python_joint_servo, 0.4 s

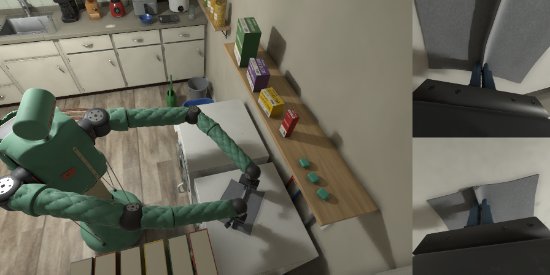R joints 90 -18 -119 32 -65 74 -50, 948 284 16, 0 0 -100, -99 -10 0, 6. L joints 78 50 -85 70 84 -83 -64, 928 501 16, 0 0 -100, -100 -10 0, 5. Torso joints 670. Camera 1009 -177 1330, -30 53 -79, 86 51 2
right.servo_j([1.566, -0.307, -2.080, 0.553, -1.135, 1.298, -0.872])
right.gripper.move(0.006)
left.servo_j([1.360, 0.870, -1.478, 1.223, 1.459, -1.455, -1.119])
left.gripper.move(0.005)
torso.move(0.670)

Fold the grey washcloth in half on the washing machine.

right.servo_j([1.601, -0.296, -2.079, 0.587, -1.147, 1.277, -0.844])
right.gripper.move(0.007)
left.servo_j([1.379, 0.876, -1.465, 1.236, 1.445, -1.459, -1.112])
left.gripper.move(0.000)
